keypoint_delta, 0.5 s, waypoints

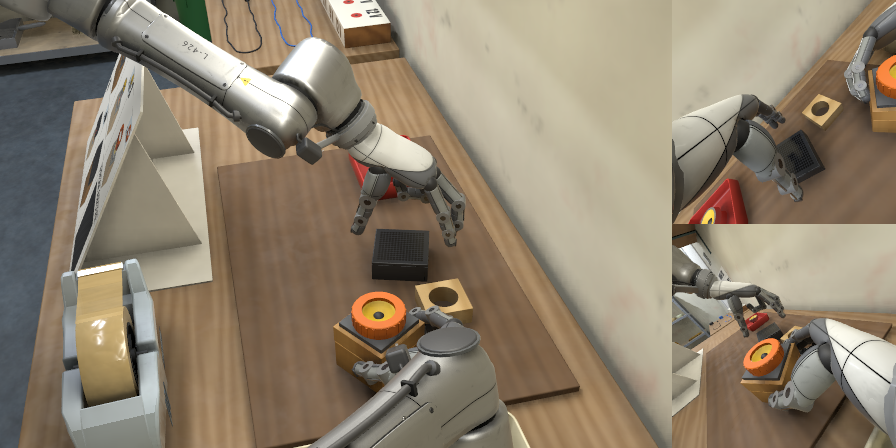R 28 620 586, -61 50 61, 71 0 71, 66, tips 12 10 134, 25 92 135, 7 92 136, -11 93 131. L 58 599 766, -1 100 0, -99 -1 11, 103, tips 9 9 134, 26 -111 135, 7 -111 135, -11 -44 71. Base. Camera 668, -3 61 79, 100 5 0

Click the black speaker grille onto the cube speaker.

R499501500511500510490500489t502542490i498474496m499486498r500494499 L500504501497500503506499502t500500499m500500500r500500500 B500500500
